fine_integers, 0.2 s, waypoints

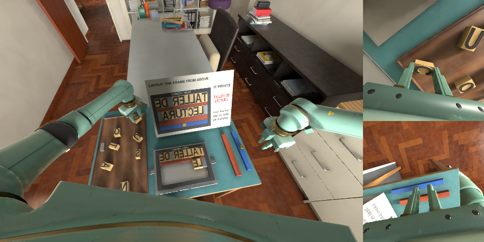R 399 -301 131, 0 0 -100, -96 -29 0, 18. L 517 317 44, 0 0 -100, -89 46 0, 41. Base. Camera 114 10 654, 56 8 -83, 13 -99 0
39942,-30051,13090,-25272,18654,-21,1841,51703,31742,4417,-16269,26860,-21,4101,0,0,0

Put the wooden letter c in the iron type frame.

39932,-30019,13033,-25310,18709,-61,1841,48179,30699,7670,-17520,26090,28,143,32,28,-8
